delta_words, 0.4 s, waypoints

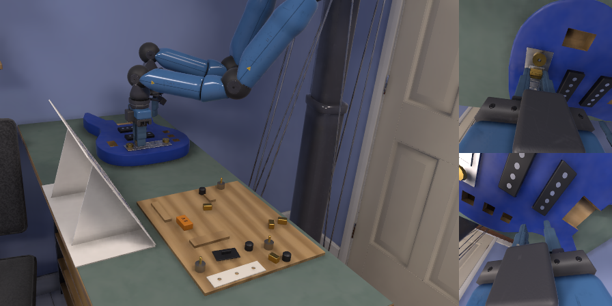R -265 541 1595, 0 100 0, -96 0 27, 34. L -265 580 1399, 0 100 0, -52 0 86, 24. Base. Camera 652, 3 40 92, 100 -7 0

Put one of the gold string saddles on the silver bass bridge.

R left 1 tipaway 0 L right 1 down 4 tipaway 0 open 14 B500500500
